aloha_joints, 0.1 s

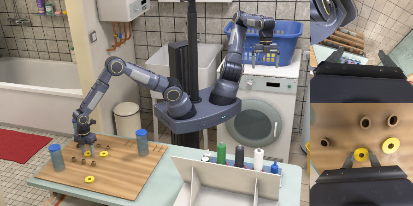R joints 111 38 22 79 -16 46 -37, -3 -700 22, 0 0 -100, 76 65 0, 46. L joints -32 -31 -16 116 -24 88 -19, 246 279 353, 17 -11 -98, 56 83 0, 110. Torso joints 588. Base. Camera 1595 -1024 1125, -80 37 -47, 46 89 -8
[-0.555, -0.538, -0.277, 2.027, -0.414, 1.544, -0.327, 1.00, 1.944, 0.666, 0.390, 1.374, -0.279, 0.804, -0.647, 0.42, 0.588, 0.000, 0.000, 0.000]

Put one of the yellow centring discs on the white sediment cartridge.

[-0.555, -0.538, -0.277, 2.027, -0.414, 1.544, -0.327, 1.00, 1.945, 0.656, 0.391, 1.378, -0.275, 0.810, -0.647, 0.34, 0.588, 0.000, 0.000, 0.000]
